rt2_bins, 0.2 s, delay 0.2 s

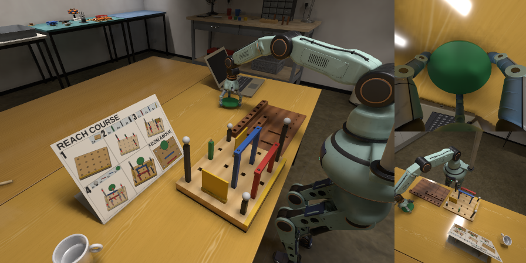R 613 -240 744, 0 0 -100, 100 4 0, 114, tips 0 -67 147, 56 31 147, -55 30 147. Base. Camera 90 865 1373, 47 -67 -58, -82 -57 -1

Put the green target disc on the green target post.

0 120 152 147 128 128 128 78 128 128 128 128 128 128 128 128 128 128 128 128
